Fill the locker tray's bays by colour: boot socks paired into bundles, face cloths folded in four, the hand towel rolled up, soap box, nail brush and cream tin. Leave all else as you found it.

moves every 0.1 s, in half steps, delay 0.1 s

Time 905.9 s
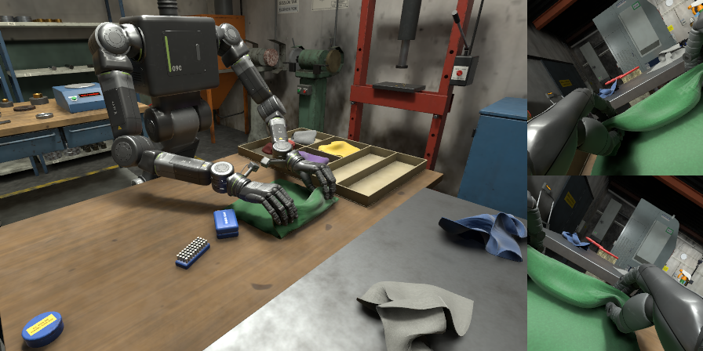C525 R519613427560572466553432450005t519543621i522564627m503561626r487555622l473556609e402584477 L548615455536572441448568552004t518457622i521438627m504439627r487446623l473447609e511575573

R495496503t498506498i499487495m501494497r500500499l499502500 L496496505t497510502i500501498m500499498r500493499l500490500
R495496503t497497501i499493497m500498498r500505500l499506500 L495494503t497509502i500502498m500501498l500494500
R496492505t496486503i500501499m500505499r500507499l499510500 L493494504t497514501i500495499m500495499r501490500l500493500
R493492507t496490503i500498499m500501499r500507500l500507500 L492492505t498508501i500497500m500498500r500496500
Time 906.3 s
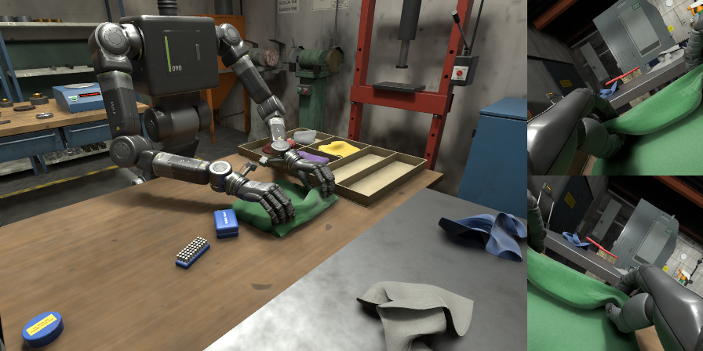C525 R518613428560572466553432450007t519540622i521564626m504562626r487556622l472558609e401584477 L546614456536572441448568551012t516465624i521439625m504439625r487440622l473439609e511576574

R489490509502500499500t497486501i500505499m500507499r500509500l500508500 L489490509t499510500i500493500m500493500r500493500l500492500
R486488511504500502500t499494501i500502500m500502500r500504500l501503500 L487488513501500502500t500502500i500497500m500497500r500498500l500495500
R485484514t500494500i500506500m500506500r500507500l500507500 L484488515502500503500t501503500i500495500m500494500r500495500l500493500
R484484515502500503500t501500500i500502500m500502500r500503500l500503500 L484484515505500504500t501500500m500498500l500497500
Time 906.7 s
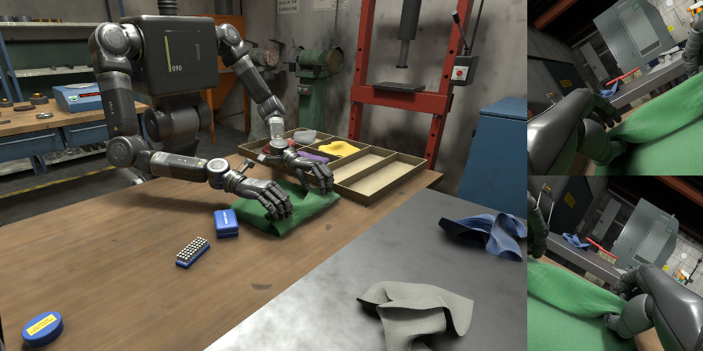C525 R516611430560573467554433449026t514525624i521566625m504567625r487566622l472568609e398584476 L545613458536572441448568552028t514476624i521433625m504433625r487433622l473431609e511576576

R485484517502500503500t501497500i500505500m500505500r500506500l500506500 L485482514t500503500i500495500m500496500r500495500l500495500
R490480514505500504500t500499500i500501500m500501500r500501500l500502500 L488480510503500505500t500502500i500498500m500498500r500497500l500498500
R497476509514498510500t500494500i500506500m500506500r500506500l500507500 L493476507509502513500t500506500i500494500m500494500r500494500l500494500
R499470503521498515500t500498500i500502500m500501500r500501500l500502500 L497468499514502522500t500502500i500498500m500498500r500498500l500498500
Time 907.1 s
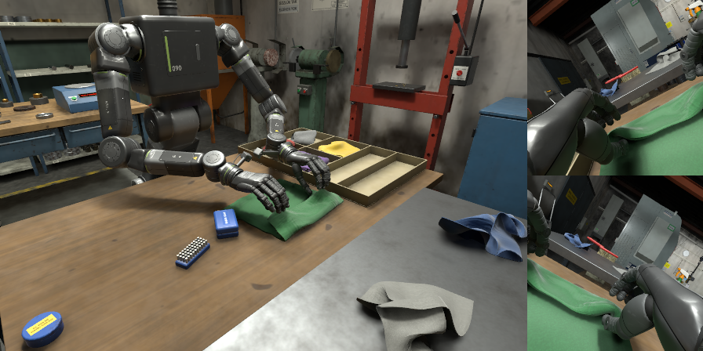C525 R513608433558575469555435447032t515523625i521570625m504571625r487571622l472573609e394584474 L542610461534575443446565553034t515477624i521429625m504429625r487428622l473426609e513575579

R504466499525496520500t500493500i500507500m500506500r500507500l500506500 L500462493517504527500t500507500i500493500m500493500r500494500l500493500e553454487
R511466498528496520500t500499500i500501500m500501500r500501500l500501500 L499464491520504527500t500502500i500498500m500498500r500498500l500498500e555450481
R514466496528496520500t500494500i500506500m500507500r500507500l500506500 L502466492520504527500t500507500i500493500m500493500r500493500l500494500e550450477
R512470497528496520500t500499500i500501500m500501500r500501500l500501500 L502472489519504528500t500502500i500499500m500499500r500498500l500499500e539454472
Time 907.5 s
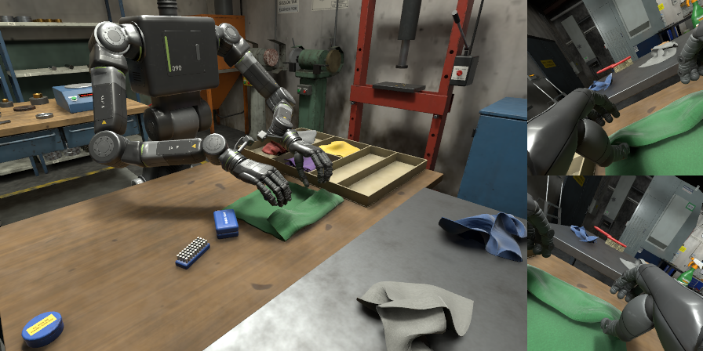C525 R514603433550584481562449440041t515519625i521575625m504575625r487576622l472578610e396576460 L541604460521584450438551560043t515482624i521424625m504424625r487424622l473421609e522567577

R514478496525496520500t500493500i500507500m500506500r500507500l500506500 L506478487519502526500t500507500i500494500m500494500r500494500l500496500e533454467
R517488494525498520500t500498500i500501500m500501500r500501500l500501500 L508488483519502526500t500502500i500499500m500499500r500499500l500498500
R519494492526500521500t500493500i500506500m500506500r500506500l500506500 L510494479519502526500t500506500i500494500m500494500r500494500l500494500
R520498490526500521500t500499500i500501500m500502500r500501500l500501500 L512500478521500525500t500502500i500498500m500498500r500498500l500497500
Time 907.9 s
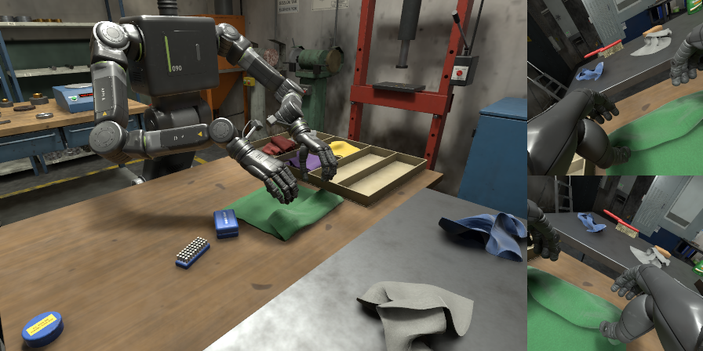C525 R516599433537593498570471434050t515514625i521580626m504579625r487580622l472582610e403568451 L541600458503593463432529567053t515487624i521419625m504419625r487418622l472417609e529558571

R520502490525500520500t500494500i500507500m500507500r500506500l500506499 L510504479521500525500t500505500i500495500m500494500r500495500l501498500
R518508491524500518500t500498500i500502500m500502500r500502500l501501499 L510508482519500526500t500502500i500498500m500498500r500499500l500499500
R514514496518500517500t500494500i500505500m500505500r500505500l501504499 L507514486515500519500t500504500i500496500m500496500r500496500l500498500
R511520498512500511500 L503520491510500512500
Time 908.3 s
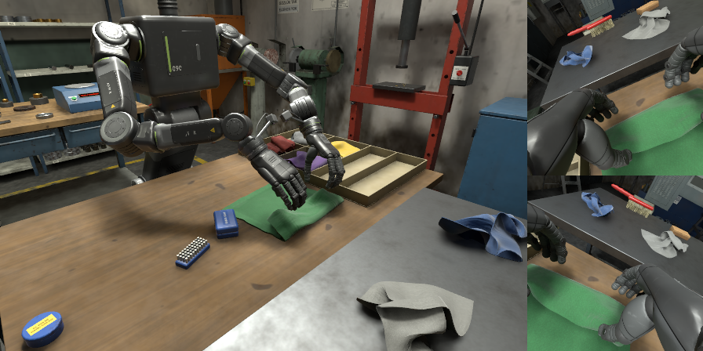C525 R521600431522596518572497431061t515509625i521585626m504585625r487586622l472587609e414562449 L543602454483596478429503570063t515492624i521414625m504414625r487414622l473413609e531552561

R506514501506500506500 L499514496506500506500l500498499
Ll500498499
hold
R498498501
